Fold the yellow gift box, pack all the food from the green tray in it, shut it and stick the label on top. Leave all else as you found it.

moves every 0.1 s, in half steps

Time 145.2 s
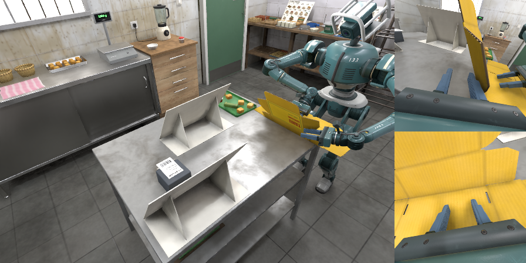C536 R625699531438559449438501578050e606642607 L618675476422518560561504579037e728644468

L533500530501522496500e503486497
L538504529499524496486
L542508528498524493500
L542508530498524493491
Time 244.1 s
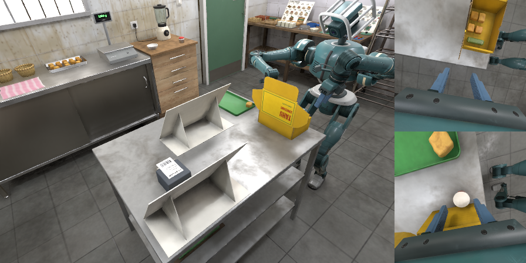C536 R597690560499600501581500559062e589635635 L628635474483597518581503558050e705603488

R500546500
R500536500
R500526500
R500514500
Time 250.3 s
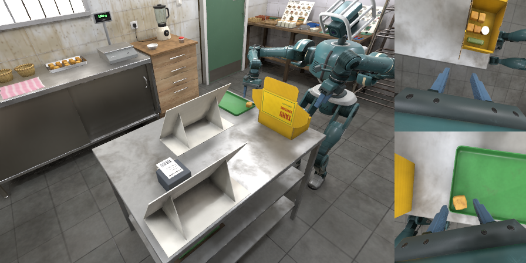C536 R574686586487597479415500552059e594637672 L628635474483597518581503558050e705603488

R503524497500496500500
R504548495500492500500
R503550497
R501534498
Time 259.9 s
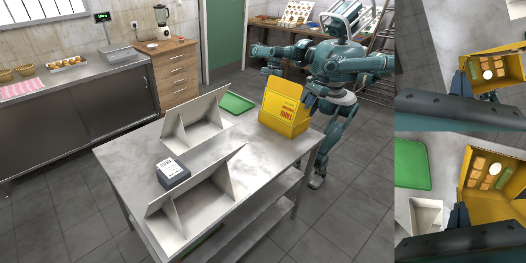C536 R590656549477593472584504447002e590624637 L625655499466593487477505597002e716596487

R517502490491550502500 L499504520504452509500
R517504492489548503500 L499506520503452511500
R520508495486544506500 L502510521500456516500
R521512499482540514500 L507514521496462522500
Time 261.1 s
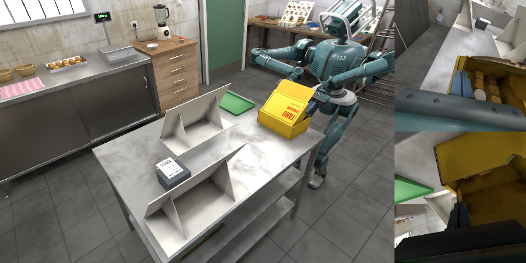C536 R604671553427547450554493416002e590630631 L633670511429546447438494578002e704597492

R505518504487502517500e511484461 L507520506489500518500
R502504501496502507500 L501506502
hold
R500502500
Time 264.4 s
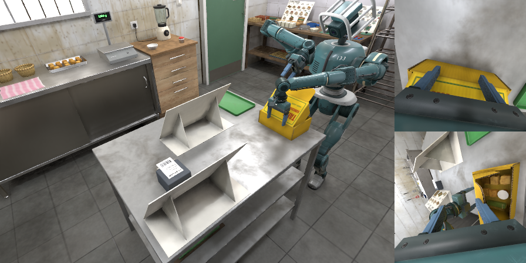C536 R612639545437564456552577537070e604588631 L596682512499600499442500582090e671621514

R542586522 L500502500
R530590519
R521590514
R517586513
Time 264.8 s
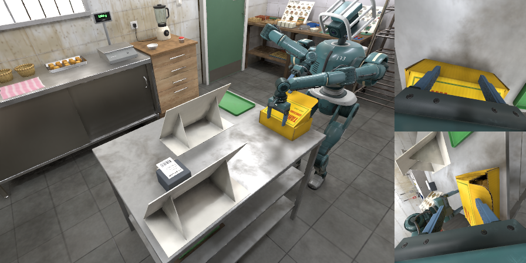C536 R620656549438564456553577537070e603593623 L596683512500600500442500582090e671621514

R514582510e495532457
R505574504
R496564499
R486552492502500501500
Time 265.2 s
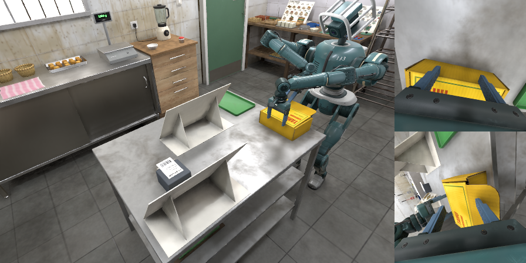C536 R621672551438564455553577537070e602601615 L596683512500600500442500581090e671621514

R480540488
R484528491
R489514495
hold
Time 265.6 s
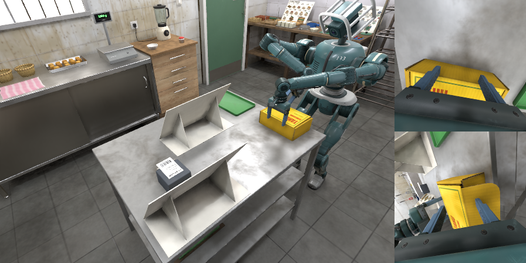C536 R619677549438565456553576537069e601604613 L596682512499600500442500581090e671621514

hold
L496500491
L493500481
hold
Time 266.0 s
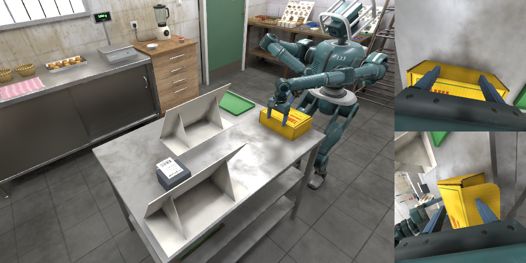C536 R619677549438565456553576537069e601604613 L595682510500600500442500582090e670622515

L497502495
hold
hold
R501518490 L507500504
R503530482 L514500510
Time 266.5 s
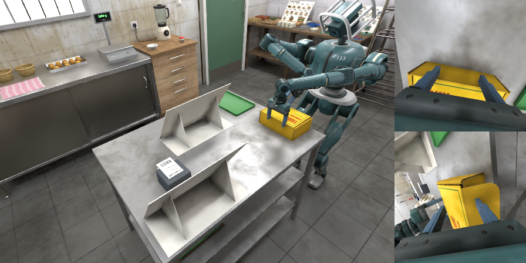C536 R619678549437564456553577537069e601605612 L595683510500600500442500582090e670622514

R497528481500498500500 L511500505
R486526482
R478522483
R478518483
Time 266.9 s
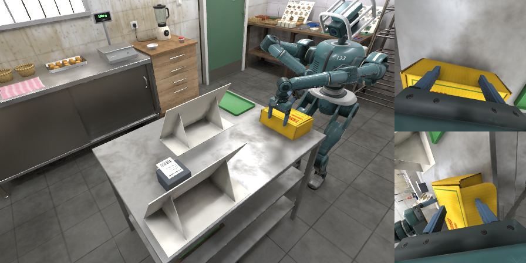C536 R620679547438565456553576538068e601606611 L596682510498600499442500581090e672620512

R478512483
R479506486
R479492486
R479476486e504484507
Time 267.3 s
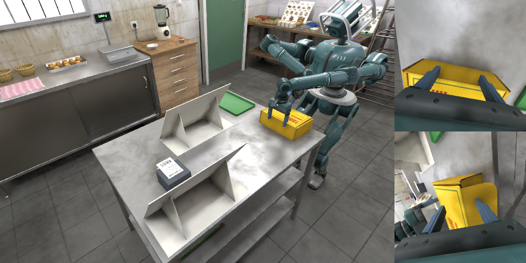C536 R619679546440567456554574540071e601605612 L596682509498600499441500581090e672620512

R479460486
R481450486495502505494
R481450486
R484454489497502503487
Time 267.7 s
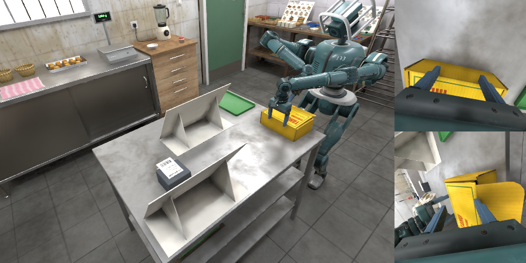C536 R616670544438565456553576538065e602600616 L597682510499600500442500581090e672620512

R489462493
R486468490498500501488
R482478489
R479486486499500504493
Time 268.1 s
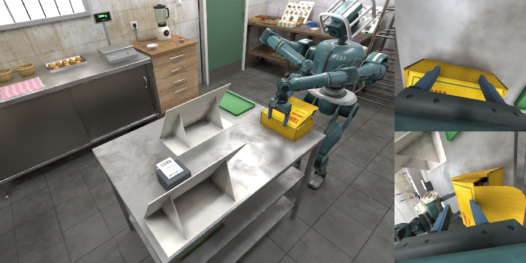C536 R614663542439565455553576538044e602597619 L597682511499600500442500581090e672620512

R486498490
R493504494
R498508499
R501512502
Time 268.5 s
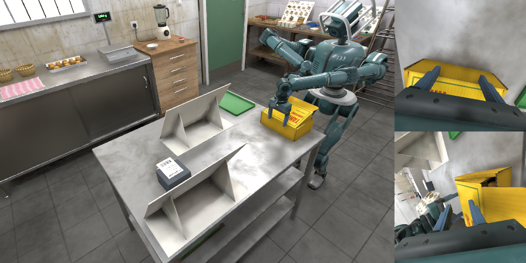C536 R612664541438564456552577538039e601598619 L597682511500600500442500582090e672620512

R509520505
R514526508500500500503
R517530513e502508484
R517532513e502508484
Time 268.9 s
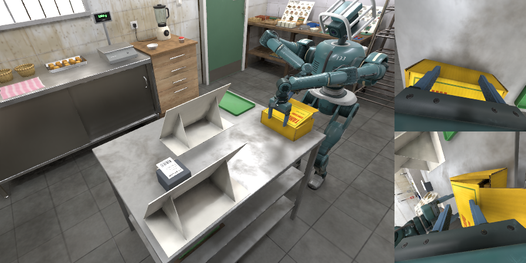C536 R614669543438564455552577538042e601600616 L597682511500600500442500582090e672620512

R518530511500500500496e503510482
R516526511
R509514507
R503506503
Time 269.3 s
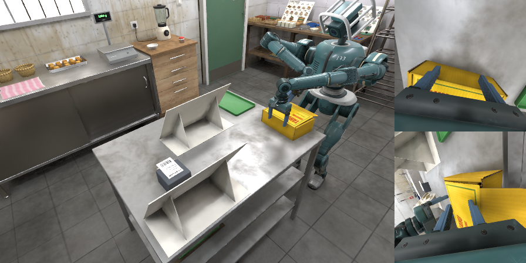C536 R617674545437564455552577537038e602602613 L597683511500600500442500582090e672620512

hold
hold
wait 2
R505478497501504498509
R510456494501510498521
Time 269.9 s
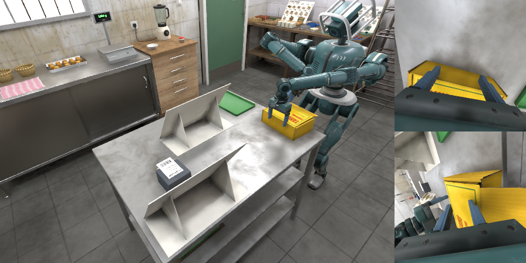C536 R617672544437565456553576537043e602601613 L597683511500600500442500582090e672620512

R518448501500510500500
R528456510500506500518
R542466522
R546480527
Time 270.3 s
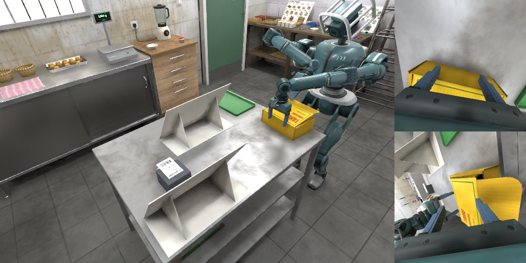C536 R623663546436565459555576534070e606596613 L597683511500600500442500582090e672620512

R534512520
R516544509
R505562504e503526466
R501560502
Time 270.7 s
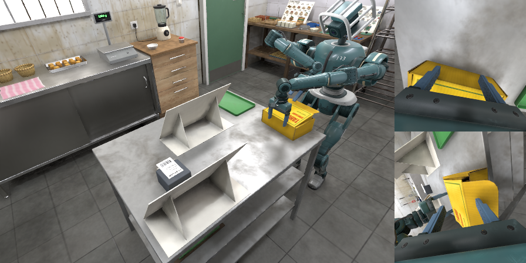C536 R628670549435565459555576534070e607598607 L597683511500600500442500582090e672620512

R495554496
R486550492
R477538492500498500500
R474530495500494500500
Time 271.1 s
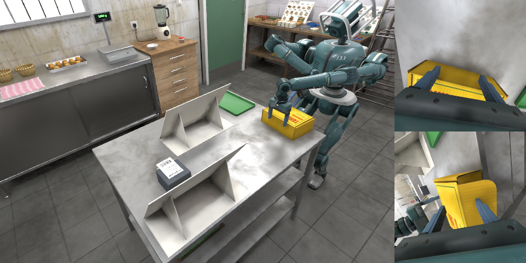C536 R626679548436564458554577534069e606604604 L597682511500600500442500582090e672620512

R470530496502492501500
R469534498
R466536495504496499500
R470524490
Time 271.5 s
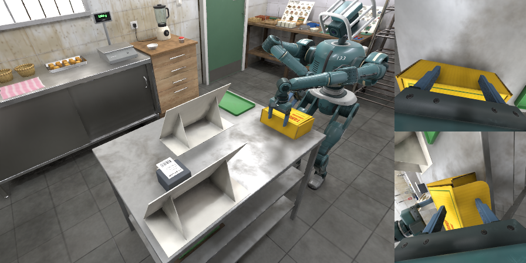C536 R622682547438565455553576537069e603605607 L597682510499600500442500581090e672620512

R469518485
R469514483499502504500
R471512486
hold
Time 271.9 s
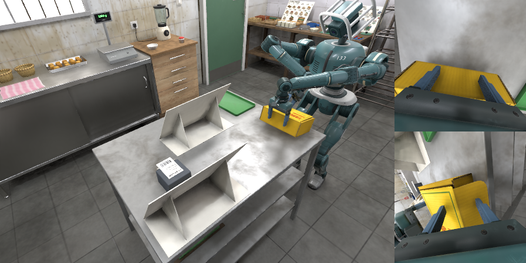C536 R621683546440567455554575539070e602606609 L596681510498600499440499580090e672620512

hold
hold
hold
hold
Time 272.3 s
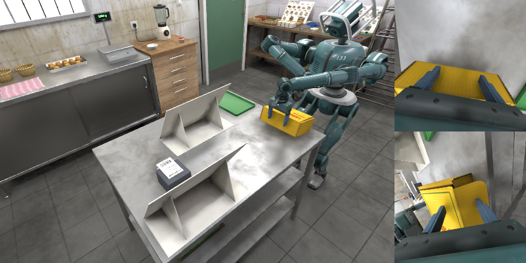C536 R620683546441567455554574540070e602606609 L596681509497600499440499580090e672620512

hold
R486506496 L501506504
R497502503496502507500 L501504498502504494500
R499498504 L501504498
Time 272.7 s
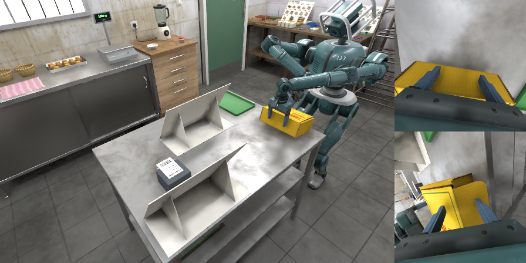C536 R621683547440566455553575539070e602606609 L596682509499600499440500580090e671620513

R499494502499498504500e507490496 L500502500501502496500
R498492499 L499502502501500498500
R496492499
R495492496499498502500 L499502502501500498500
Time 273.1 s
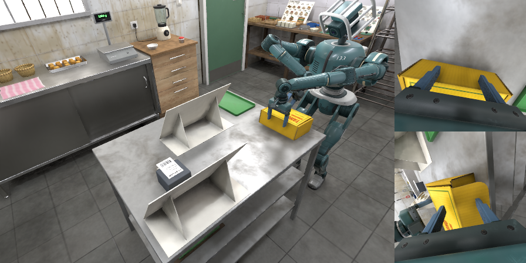C536 R621682547440565454552576539070e603604609 L596682508499600499440500580090e670621513

R491492493 L498502501502500499500
R491492493499498504500 L498502501502500499500
R489492493 L498502499501500498500
R489490493499498502500 L498502501501500498500
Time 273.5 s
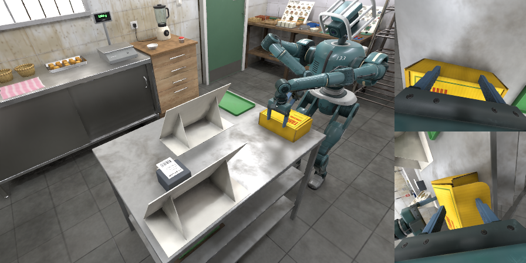C536 R620681546440565453551576540070e603603610 L595682508500600500438500579090e669622515

R490492491 L498502501500498500500
R490492491498498501500 L496502499
R490494491498498501500 L497502497
R489494493 L496502499501500498500
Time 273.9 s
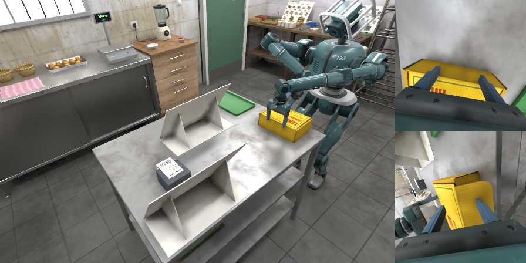C536 R619680545441565452551576541070e602603612 L594682507499600500437500578090e669623516

R489496493499498502500 L498502499501498498500
R491496493 L498502499
R493496494
hold
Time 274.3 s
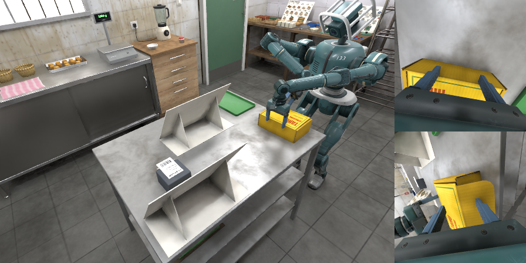C536 R618679544441565452550576542070e602602613 L593683507500600500436500577090e667624518

L499500502
hold
hold
R493502494498498501500
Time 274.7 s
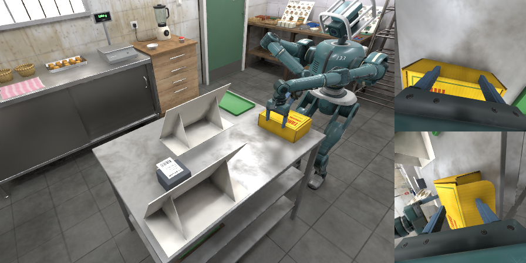C536 R617679544441565452550576542070e602602613 L593683507500600500436500577090e667625519

R492504492
R489504489499498502500
R487500488
R485498488
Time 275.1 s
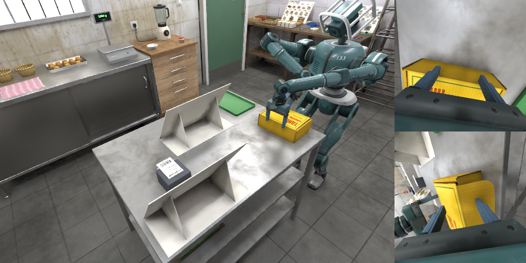C536 R617680543442565451549576543070e601603613 L593682506500600499436500577090e667625519

R485492488
R485486488
R485480488
R484476489
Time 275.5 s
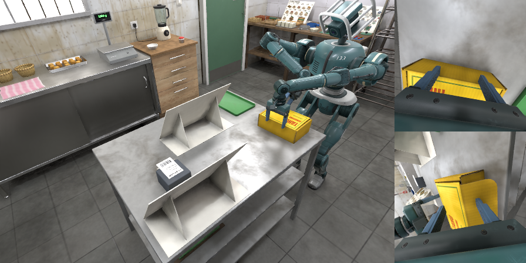C536 R615678542443566451550575543071e601602614 L593682506499600499435500576090e667625519

R486474490
R489480493
R493490494
hold
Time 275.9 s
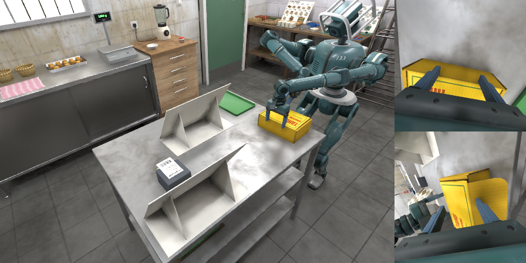C536 R614675541442566451550576543070e602600616 L593682506499600499435500576090e667625519

hold
R510490509498500499510
R524484519501500496520e506482508
R532486527504500495500e508480508
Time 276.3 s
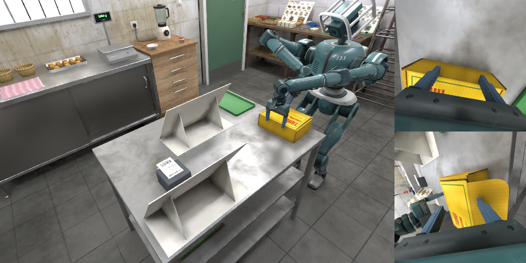C536 R616673543443567452551575543080e602598617 L593683507500600500436500577090e667625519

R532492525505500495521
R532500525506500493500
R532508525507500491512
R532516527507500491500
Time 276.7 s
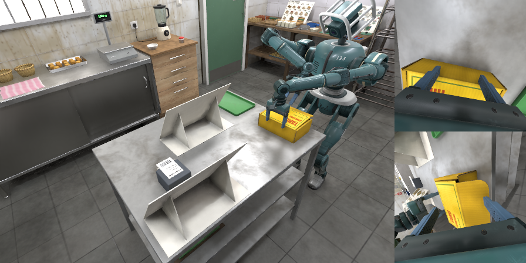C536 R623673549447571454554570546109e603597617 L593683507500600500436500577090e667625519

R530522527506500493500
R521516516504500495500
hold
hold
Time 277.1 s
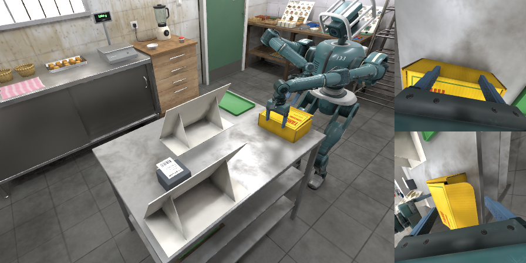C536 R628676552449574456557567548110e603598616 L593683507500600500436500577090e667625519

hold
R486512490503500497500
R476522481505500495500
R473524478506500493500e493512502
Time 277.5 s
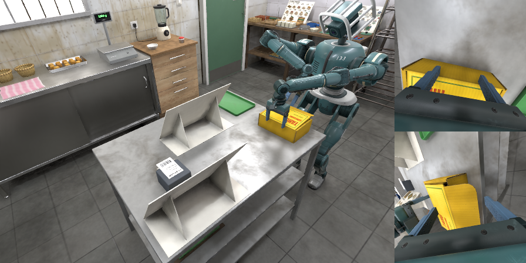C536 R624679550451577459558564550110e601600616 L593683507500600500436500577090e667625519

R474518480506500493500
R476506481
R478500483
R481500485
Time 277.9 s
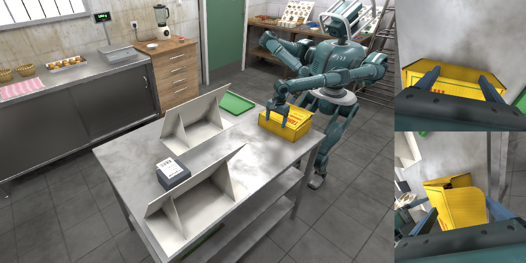C536 R619680546453579460560562551110e601601617 L593682507500600500436500577090e667625519

R481500485
R479498484
R479494484
R478488482
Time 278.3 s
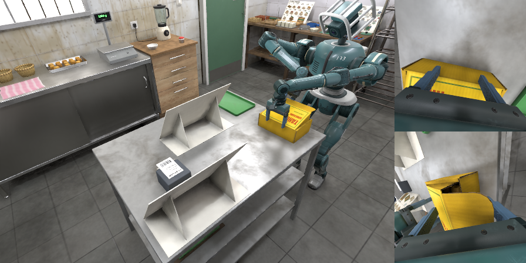C536 R616680543453579460560562551110e600602618 L593683507500600500436500577090e667625519

R478484482
R478480482
R480476482500500500492
R481474485
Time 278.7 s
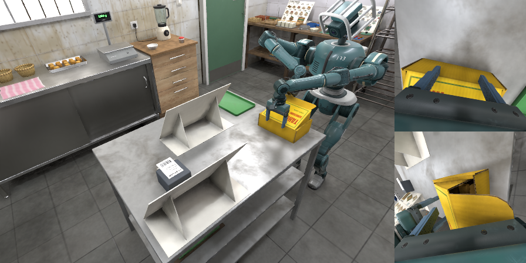C536 R611675538453579460560561551103e600601619 L593682507500600500436500577090e667625519

R483476487500500500489
R481482485e504490501
R480486482498500499494
R478494482
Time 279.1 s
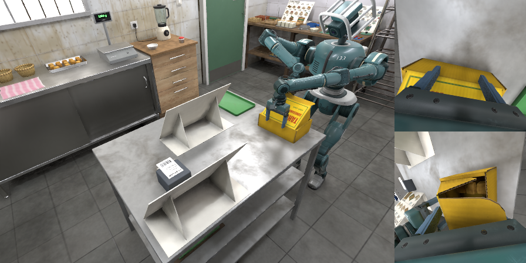C536 R607671535454579460560561551090e601599620 L593682507500600500436500577090e667625519

R476502481
R476506481
R481504485499500502508
R493500496
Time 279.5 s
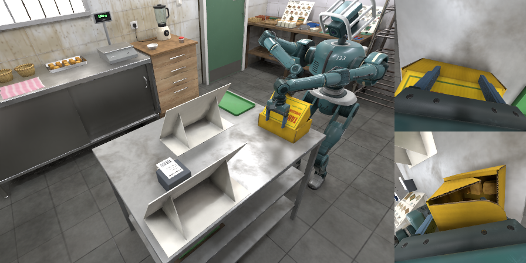C536 R604672532453579460560561551095e600601619 L593682507500600500436500577090e667625519

R505494505500500500515
R517490515
R524490519500500500504
R527488522
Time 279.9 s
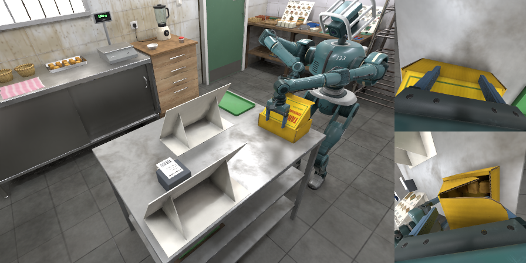C536 R607670535453579460560561551110e600599620 L593682507500600500436500577090e667625519

R527488522
R519492515
hold
hold
hold
